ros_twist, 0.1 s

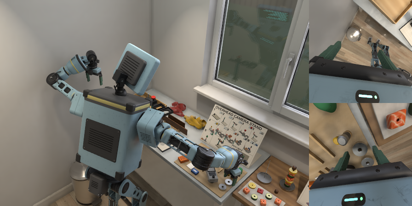R 218 -701 47, -1 -1 -100, -60 -80 1, 70. L 333 420 405, 0 1 -100, 1 -100 -1, 110. Base. Camera -996 -820 1370, 73 40 -55, 48 -88 0

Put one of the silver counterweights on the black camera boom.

right_twist: {linear: {x: 0.003, y: 0.000, z: -0.057}, angular: {x: 0.00, y: 0.00, z: 0.00}}
right_gripper: {position: 0.070}
left_twist: {linear: {x: 0.000, y: 0.000, z: 0.000}, angular: {x: 0.00, y: 0.00, z: 0.00}}
left_gripper: {position: 0.110}
cmd_vel: {linear: {x: 0.000, y: 0.000}, angular: {z: 0.00}}
